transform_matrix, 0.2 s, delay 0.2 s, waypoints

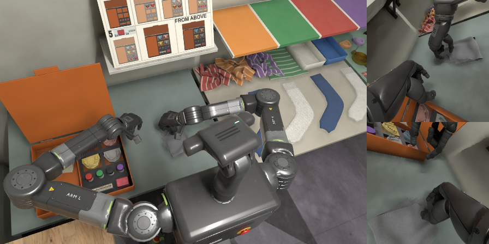R 436 13 834, 0 0 -100, 72 69 0, 18, tips 15 23 124, 15 70 126, 6 43 74, -10 40 67, -21 39 60. L 434 163 906, 0 0 -100, -66 75 0, 25, tips 15 -19 124, 16 -74 126, 6 -43 74, -10 -41 66, -22 -39 60. Base. Camera -114 215 1901, 46 -23 -86, -34 -94 7
right matrix: -0.694 0.720 0.002 0.436 0.720 0.694 -0.004 0.013 -0.004 -0.001 -1.000 0.834; gripper: 0.018; thumb: 0.015 0.023 0.124; index: 0.015 0.070 0.126; middle: 0.006 0.043 0.074; ring: -0.010 0.040 0.067; little: -0.021 0.039 0.060
left matrix: -0.750 -0.661 0.004 0.434 -0.661 0.750 -0.001 0.163 -0.003 -0.004 -1.000 0.906; gripper: 0.025; thumb: 0.015 -0.019 0.124; index: 0.016 -0.074 0.126; middle: 0.006 -0.043 0.074; ring: -0.010 -0.041 0.066; little: -0.022 -0.039 0.060
base: 0.000 0.000 0.000

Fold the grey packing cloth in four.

right matrix: -0.693 0.721 0.002 0.435 0.721 0.693 -0.004 0.015 -0.004 -0.001 -1.000 0.822; middle: 0.006 0.043 0.075
left matrix: -0.758 -0.652 0.004 0.434 -0.652 0.758 -0.005 0.163 0.000 -0.006 -1.000 0.906; gripper: 0.024; thumb: 0.015 -0.019 0.125; index: 0.015 -0.074 0.125; ring: -0.010 -0.039 0.066; little: -0.021 -0.039 0.060
base: -0.001 0.000 0.000
